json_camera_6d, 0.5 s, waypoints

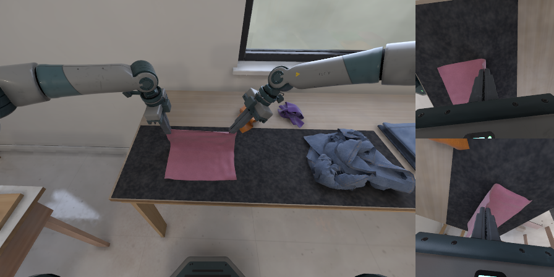R 105 -37 713, -53 60 60, 25 79 -56, 2. L -165 -34 713, 8 56 82, 3 -83 56, 2. Base. Head 0 49. Camera 640, 0 -66 -76
{"right": {"position": [0.105, -0.037, 0.713], "rotation": [0.811, 0.146, 0.566, 0.250, 0.788, -0.562], "gripper": 0.002}, "left": {"position": [-0.165, -0.034, 0.713], "rotation": [-0.996, 0.017, 0.084, 0.033, -0.827, 0.561], "gripper": 0.002}, "base": [0.000, 0.000, 0.000], "head": [0.000, 0.851]}

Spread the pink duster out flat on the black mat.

{"right": {"position": [0.105, 0.042, 0.676], "rotation": [0.833, 0.086, 0.547, 0.238, 0.837, -0.493], "gripper": 0.000}, "left": {"position": [-0.166, 0.048, 0.675], "rotation": [-0.997, 0.006, 0.073, 0.029, -0.882, 0.471], "gripper": 0.000}, "base": [0.000, 0.000, 0.000], "head": [-0.001, 0.851]}
